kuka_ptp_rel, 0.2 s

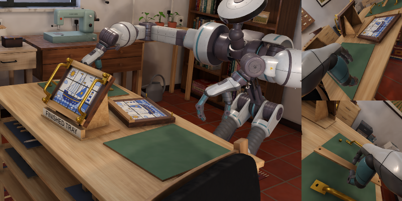R joints -31 85 69 116 68 -62 37, 636 -572 53, 0 0 -100, 98 -20 0, 10, tips 24 37 133, 26 79 135, 8 55 81. L joints 146 71 -104 118 96 -54 3, 678 257 121, 0 0 -100, -71 70 0, 66, tips 21 -15 153, 30 -101 155, 5 -101 154. Torso joints 284. Base. Camera 1997 1104 693, -70 -63 -32, -69 72 8

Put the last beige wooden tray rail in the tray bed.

R: PTP_REL {A1 0.84, A2 0.07, A3 0.59, A4 0.56, A5 0.52, A6 -1.46, A7 0.14}
R: GRIP(0.0)
